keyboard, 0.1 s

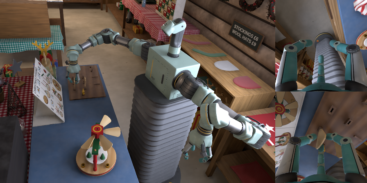R -378 970 1399, 0 100 0, 96 0 29, 29, tips 0 -23 146, 20 11 146, -20 11 147. L 322 756 610, -1 100 0, -93 -1 -38, 55, tips 0 36 147, 31 -18 147, -30 -18 147. Base. Camera 1066, 6 59 81, 99 -10 0

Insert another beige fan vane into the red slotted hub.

R> x2 thumb 0 3 0 index -2 -1 0 middle 3 -1 0 L> x1
